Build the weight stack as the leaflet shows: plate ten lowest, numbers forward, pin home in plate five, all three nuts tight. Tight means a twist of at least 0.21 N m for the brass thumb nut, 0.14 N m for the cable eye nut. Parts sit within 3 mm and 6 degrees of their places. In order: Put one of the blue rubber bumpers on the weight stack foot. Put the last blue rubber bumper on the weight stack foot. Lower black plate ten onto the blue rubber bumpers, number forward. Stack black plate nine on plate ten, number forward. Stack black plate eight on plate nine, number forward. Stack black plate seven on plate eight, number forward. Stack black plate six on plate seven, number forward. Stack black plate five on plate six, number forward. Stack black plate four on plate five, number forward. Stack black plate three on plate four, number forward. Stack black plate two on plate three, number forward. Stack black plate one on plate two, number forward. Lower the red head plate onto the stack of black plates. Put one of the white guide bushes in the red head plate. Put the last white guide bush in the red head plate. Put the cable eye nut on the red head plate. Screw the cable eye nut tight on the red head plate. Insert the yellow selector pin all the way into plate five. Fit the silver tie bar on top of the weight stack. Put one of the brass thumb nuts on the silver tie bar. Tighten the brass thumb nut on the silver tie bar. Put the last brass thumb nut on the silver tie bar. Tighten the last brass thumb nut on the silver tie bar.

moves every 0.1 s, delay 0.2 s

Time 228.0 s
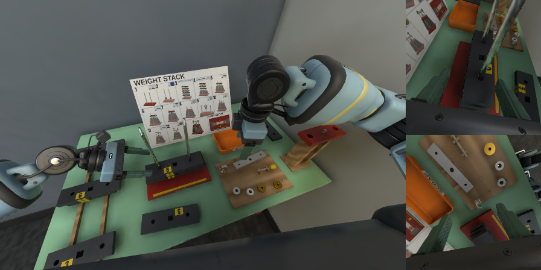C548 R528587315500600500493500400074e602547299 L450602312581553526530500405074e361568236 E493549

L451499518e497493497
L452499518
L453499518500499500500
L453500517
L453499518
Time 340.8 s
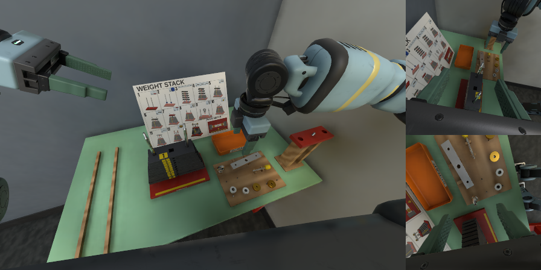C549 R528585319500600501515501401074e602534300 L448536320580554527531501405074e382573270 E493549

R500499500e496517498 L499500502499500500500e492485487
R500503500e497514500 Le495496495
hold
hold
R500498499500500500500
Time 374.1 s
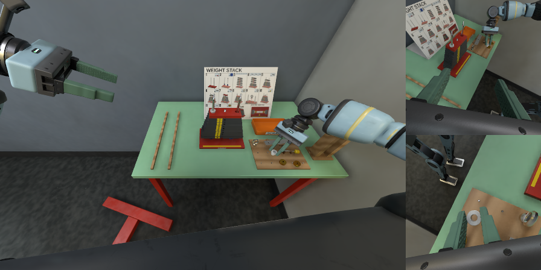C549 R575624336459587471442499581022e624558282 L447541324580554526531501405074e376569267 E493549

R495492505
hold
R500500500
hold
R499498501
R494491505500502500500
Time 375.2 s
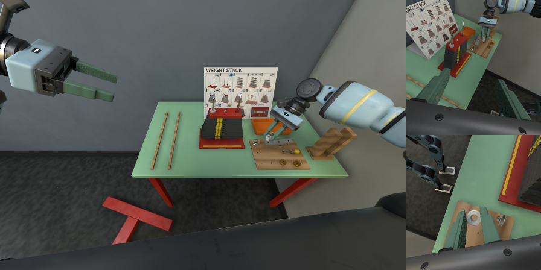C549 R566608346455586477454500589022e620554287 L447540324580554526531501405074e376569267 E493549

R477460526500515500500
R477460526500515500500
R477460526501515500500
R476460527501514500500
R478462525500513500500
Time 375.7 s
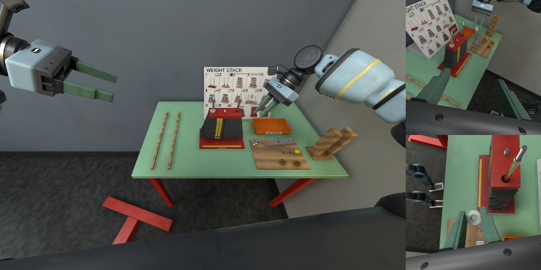C549 R554587360451587489479500598022e612546295 L447540324580554526531501405074e376569267 E493549

R480465522500511500500e478480513
R484475518501507500500
R488485513501504500500
R493494507500502500500
R498498503500501500500
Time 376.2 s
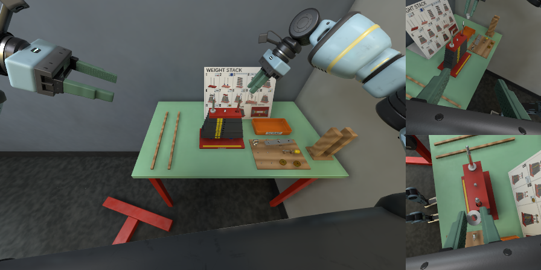C549 R543569372450587499498500600022e601537302 L447540324580554526531501405074e376569267 E493549

hold
R500500500
R498500500
R492499500
R487499500
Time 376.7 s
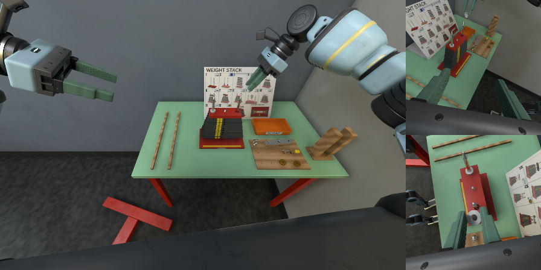C549 R542568373450587500500500600022e598536303 L447540324580554526531501405074e376569267 E493549

R485502500
R486506501
R492512501
R498515500
R500514500
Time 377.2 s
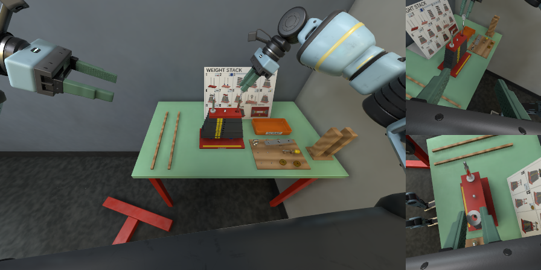C549 R535570374450587500500500600022e596536305 L447540324580554526531501405074e376569267 E493549

R500511500
R500510500
R500509501
R500505501
hold
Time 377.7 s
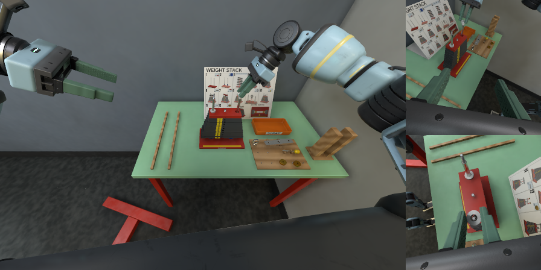C549 R535576374450587500500500600022e596540305 L447540324580554526531501405074e376569267 E493549

hold
hold
R500510500
R501522500
R501530501e503511498
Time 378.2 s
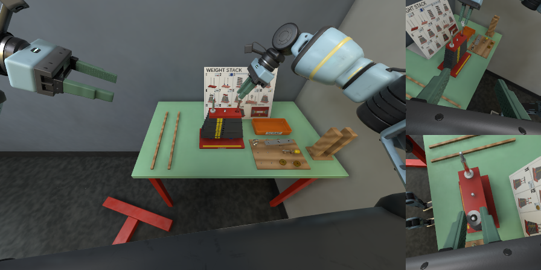C549 R535577374450587500500500600022e596540305 L447540324580554526531501405074e376569267 E493549

R500529501e502510498
R500523501
R499517501500500501500
R499511500
R499509500
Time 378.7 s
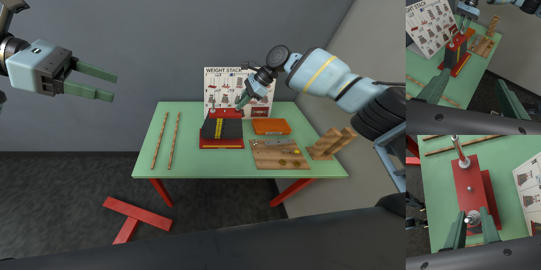C549 R535592374450587500500500600022e597546305 L447541324580554526531501405074e376569267 E493549

R499506500
hold
hold
hold
R500503500
R500507500
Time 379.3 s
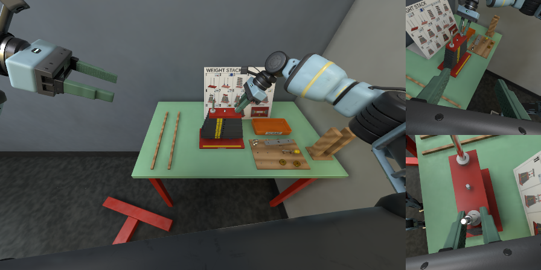C549 R535595374449586500500500600022e597548304 L447541324580554526531501405074e376569267 E493549

hold
R500502501500500499514
R500500501500500500513
hold
hold
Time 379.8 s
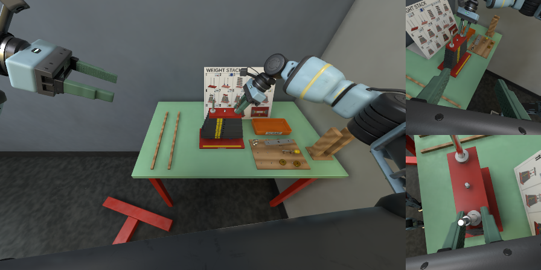C549 R535597374450586500500500600032e597549304 L447541324580554526531501405074e376569267 E493549

hold
hold
R506490499
R515481498500500499491
R529485494500501495500
R539499489500503490500
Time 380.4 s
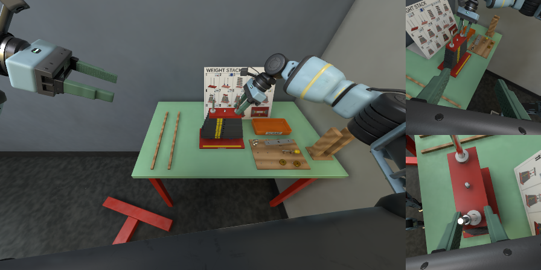C549 R536595374449586500500500600035e598549304 L447541324580554526531501405074e376569267 E493549

R537516487500504485500e520493489
R530530486499504482500e513496492
R526535486498504482500e508500495
R525534486498504482500
R526536486499504482500
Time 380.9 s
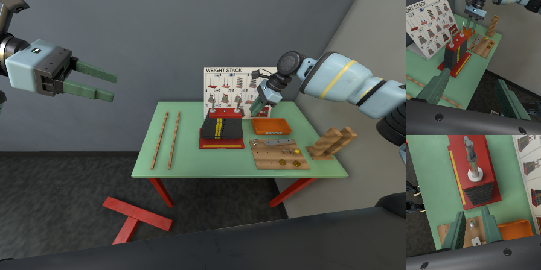C548 R553598368469595502505499600026e607545299 L447540324580554526531501405074e376569267 E493549

R524537487499503484500
R517531491499502489500
R509523495499501493500
R503513498
hold
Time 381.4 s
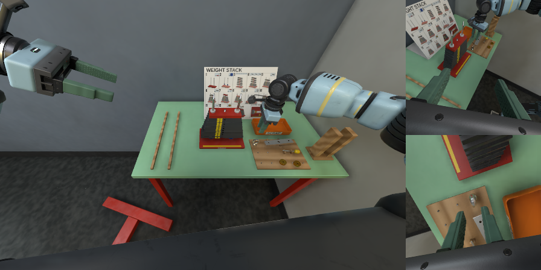C549 R566617361497600501511499599026e609548297 L447540324580554526531501405074e376569267 E493549

R500500500
hold
R500502500
R500509500
R499517500500501500500
R498524500e495508502
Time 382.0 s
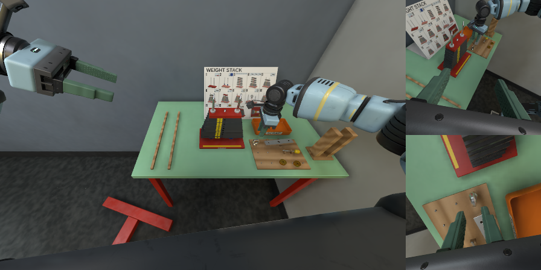C549 R567621361500600500512500599026e609549298 L447540324580554526531501405074e376569267 E493549

R498528500e494509502
R500525499
R501519500
R501515500
R500512500
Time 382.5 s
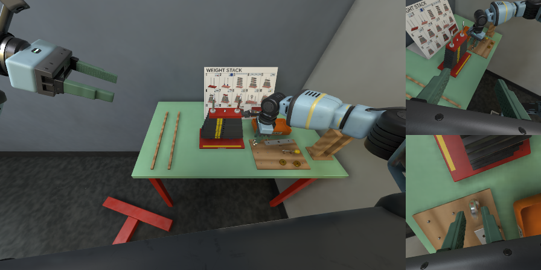C549 R566634360500600500512500599026e606554299 L447541324580554526531501405074e376569267 E493549

R500507499
R500502500
hold
R500500500500500500474
hold
hold
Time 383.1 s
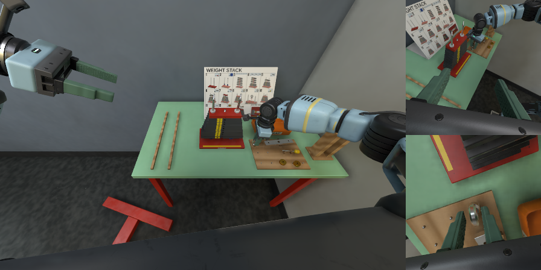C549 R566638360500600500512500599026e605557299 L447540324580554526531501405074e376569267 E493549

hold
R500498500
R498487499500499500500
R496476497500497500500
R494473494500491500500
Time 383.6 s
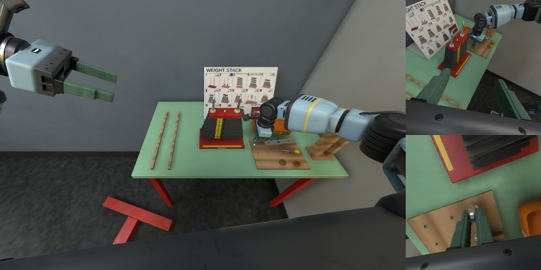C549 R566637360500600500512500599010e605557299 L447541324580554526531501405074e376569267 E493549

R493475491500485500500
R491478490500482500500e506487498
R491481490499481500500e504488499
R490483489499480500500e503491499
R489484489500481500500
